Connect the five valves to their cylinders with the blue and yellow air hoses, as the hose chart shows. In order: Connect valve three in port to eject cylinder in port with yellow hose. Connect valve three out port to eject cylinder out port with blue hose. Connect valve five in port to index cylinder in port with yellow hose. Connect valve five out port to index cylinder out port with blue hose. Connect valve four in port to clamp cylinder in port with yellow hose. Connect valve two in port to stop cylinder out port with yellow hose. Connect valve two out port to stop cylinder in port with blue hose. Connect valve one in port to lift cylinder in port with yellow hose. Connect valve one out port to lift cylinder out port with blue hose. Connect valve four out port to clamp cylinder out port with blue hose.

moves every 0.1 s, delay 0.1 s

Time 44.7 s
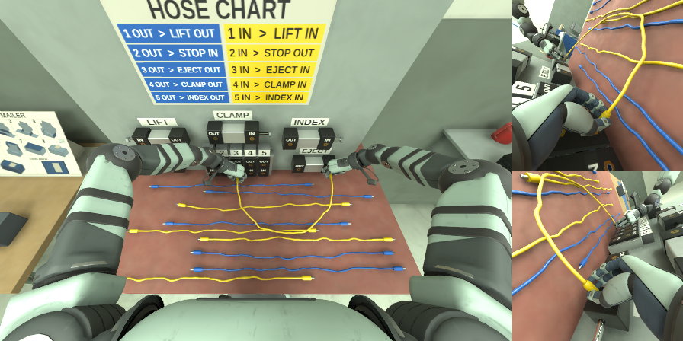C554 R581658362501597524400500506008t507527604i520546605m503548605r491536547e601569295 L482667361501599517400500505008t513473605i520453606m506452605r492464547e429573310 E500554

hold
L500499499
hold
R498499499500503500500 L500500499
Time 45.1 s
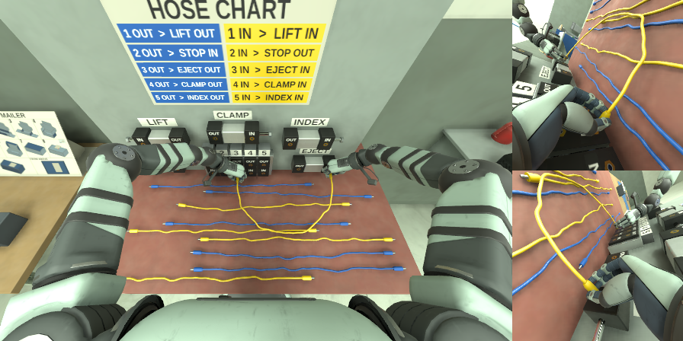C554 R581658362501597524400500506008t507527604i519547605m503548605r491536547e601569295 L482666361501599517400500505008t513473605i520453606m506452605r492464547e429573310 E500554

R497499500499506500500 L500501501
R497499500499505500500 L501501501
R498500501 L501501501
R499500501 L500501501
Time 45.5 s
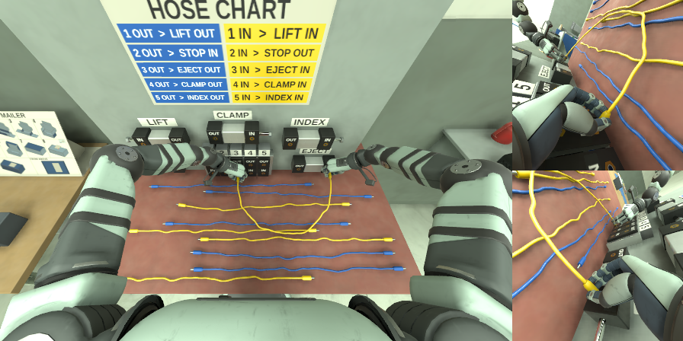C554 R581658363502597522401500513008t507527604i519547605m503548605r491536547e601568294 L483667362501599517400500504008t513473605i520453606m506452605r492464547e430573310 E500554

R499499501 L499500501
L499499500
R499499500
hold
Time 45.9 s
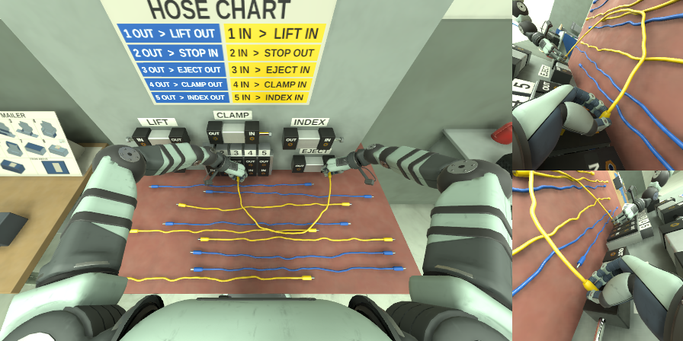C554 R581659364502597522401500512008t507527604i519547605m503548605r491536547e601569295 L483667363501599517400500505008t513473605i520453606m506452605r492464547e430574311 E500554

hold
R500498500502498499500 L500499500502501500500
R500496500503496499500t505528488i499488494m501485491 L499498500504502500500t503472488i497515494m499513493
R500496502503497500500t505529487i498487494m501484490 L499498501504501500500t502471487i497516493
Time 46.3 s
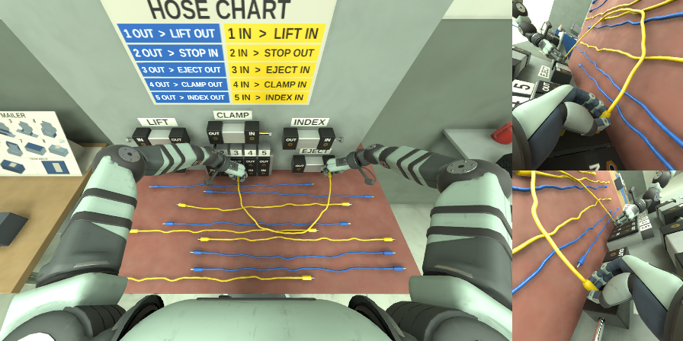C554 R581659364503597524401500510008t508527604i519547605m503548605r491536547e601569295 L483667363501598519400500506008t513473605i520453606m506453605r492464547e430574311 E500554

R500496503503499500500m500485491 L499498502503500500500
R499497503504500500500i498488495m498487493 L499498503503500499500t501470486i494514494m496513493
R499497504504500500500m499486493 L500499504503500499500t502467485i492514494
R500497506504500500500 L500499505503500500500
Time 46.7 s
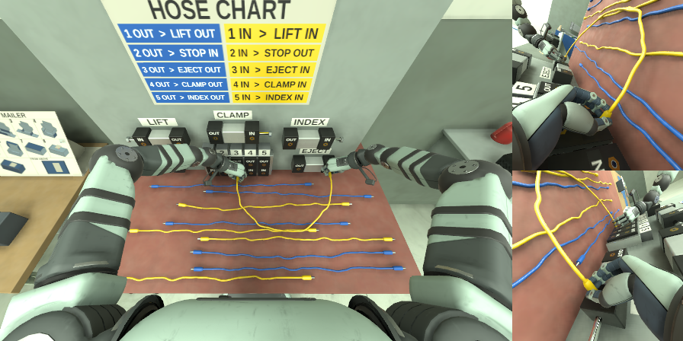C554 R581658365502596528400500509008t509527604i520547605m506548605r491536547e602569295 L483667364501597524400500506007t514473605i525455605m506453605r492464547e429574311 E500554

R500498506504500500500 L500499505503500500500
R499498506m496488494 L500499506503500500500
R499498506502500500500
R498497505501500500500m496486492
